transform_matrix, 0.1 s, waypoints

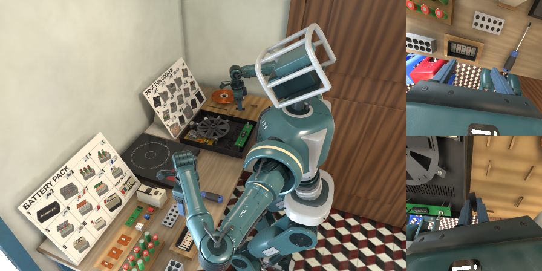R 369 -429 893, -15 0 -99, 33 -94 -5, 13. L 312 312 970, 0 -1 -100, 1 -100 1, 80. Base. Camera -57 912 1856, 34 -69 -64, -91 -41 -4
right matrix: 0.933 0.327 -0.151 0.369 0.331 -0.944 0.005 -0.429 -0.141 -0.054 -0.989 0.893; gripper: 0.013
left matrix: 1.000 0.007 0.000 0.312 0.007 -1.000 -0.005 0.312 0.000 0.005 -1.000 0.970; gripper: 0.080
base: 0.000 0.000 0.000

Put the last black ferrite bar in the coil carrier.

right matrix: 0.921 0.362 -0.146 0.379 0.368 -0.930 0.012 -0.400 -0.132 -0.065 -0.989 0.893; gripper: 0.000
left matrix: 1.000 -0.006 0.003 0.313 -0.006 -1.000 -0.013 0.312 0.003 0.013 -1.000 0.970
base: 0.000 -0.001 0.000
